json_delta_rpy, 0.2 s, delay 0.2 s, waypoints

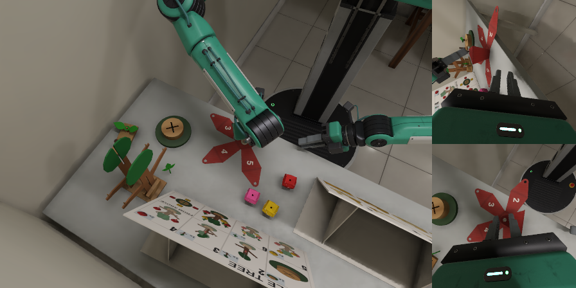R 458 -232 91, -43 -26 -87, -52 85 0, 22. L 411 -53 41, 21 -79 -58, -15 56 -82, 15. Base. Camera 918 -153 888, -42 -16 -89, -37 93 1

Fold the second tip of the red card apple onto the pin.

{"right": {"position": {"x": -0.7, "y": 1.0, "z": -7.6}, "rotation": {"roll": 0.0, "pitch": -0.1, "yaw": -0.5}, "grip": 0.00}, "left": {"position": {"x": 0.1, "y": -0.1, "z": -0.1}, "rotation": {"roll": 0.7, "pitch": 0.4, "yaw": 0.1}}, "base": {"forward": 0.0, "left": -0.1, "turn_left": -0.1}}
